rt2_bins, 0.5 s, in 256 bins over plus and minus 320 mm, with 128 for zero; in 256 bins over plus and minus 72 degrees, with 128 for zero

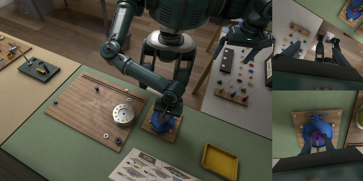R 478 9 48, 0 0 -100, -9 -100 0, 38. L 279 221 276, 0 0 -100, 0 -100 0, 110. Base. Camera 802 -73 681, -58 -10 -81, -19 98 2

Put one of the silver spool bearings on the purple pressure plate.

0 128 128 130 128 128 128 132 128 128 128 128 128 128 0 128 128 128
